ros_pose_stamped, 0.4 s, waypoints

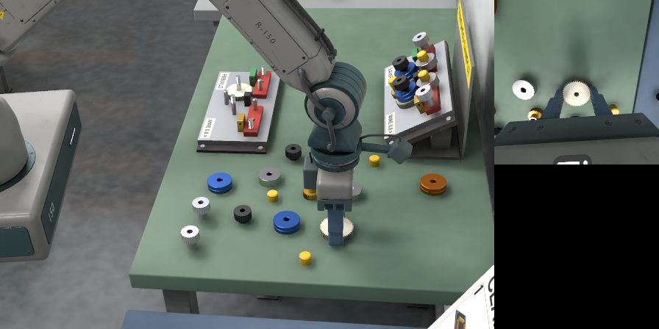R 596 -110 15, 1 1 -100, -15 -99 -1, 46. Base. Camera 502 -984 790, -3 80 -60, 100 -2 -7
pose: {position: {x: 0.5959, y: -0.1095, z: 0.0145}, orientation: {x: -0.997, y: 0.077, z: -0.003, w: 0.004}}
gripper: {position: 0.0462}
base: {forward: 0.0000, left: 0.0000, turn_left: 0.000}

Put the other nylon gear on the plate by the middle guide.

pose: {position: {x: 0.5920, y: -0.1016, z: 0.0364}, orientation: {x: -0.997, y: 0.078, z: -0.001, w: 0.001}}
gripper: {position: 0.0380}
base: {forward: -0.0001, left: 0.0000, turn_left: 0.000}
